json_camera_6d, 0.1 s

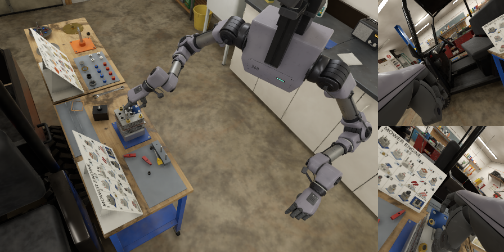R -274 -86 1330, -22 60 77, -90 19 -40, 23, tips 15 21 108, 23 73 110, 5 45 64, -12 42 57, -28 39 52. L 409 356 1069, -38 70 60, 58 -32 75, 0, tips 21 -44 80, 20 -47 125, 5 -44 74, -11 -40 66, -27 -37 60. Base. Camera 1256, 9 -61 -78
{"right": {"position": [-0.274, -0.086, 1.330], "rotation": [0.389, 0.774, -0.499, -0.895, 0.190, -0.403], "gripper": 0.023, "thumb": [0.015, 0.021, 0.108], "index": [0.023, 0.073, 0.110], "middle": [0.005, 0.045, 0.064], "ring": [-0.012, 0.042, 0.057], "little": [-0.028, 0.039, 0.052]}, "left": {"position": [0.409, 0.356, 1.069], "rotation": [-0.716, -0.637, 0.286, 0.583, -0.319, 0.747], "gripper": 0.000, "thumb": [0.021, -0.044, 0.080], "index": [0.020, -0.047, 0.125], "middle": [0.005, -0.044, 0.074], "ring": [-0.011, -0.040, 0.066], "little": [-0.027, -0.037, 0.060]}, "base": [0.000, 0.000, 0.000]}

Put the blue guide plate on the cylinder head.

{"right": {"position": [-0.282, -0.090, 1.332], "rotation": [0.389, 0.774, -0.499, -0.895, 0.190, -0.403], "gripper": 0.008, "thumb": [0.015, 0.025, 0.108], "index": [0.022, 0.069, 0.109], "middle": [0.005, 0.045, 0.064], "ring": [-0.012, 0.042, 0.057], "little": [-0.027, 0.039, 0.052]}, "left": {"position": [0.410, 0.356, 1.069], "rotation": [-0.716, -0.637, 0.286, 0.583, -0.319, 0.747], "gripper": 0.000, "thumb": [0.021, -0.045, 0.081], "index": [0.021, -0.047, 0.125], "middle": [0.005, -0.044, 0.074], "ring": [-0.011, -0.040, 0.066], "little": [-0.027, -0.037, 0.060]}, "base": [0.000, 0.000, 0.000]}
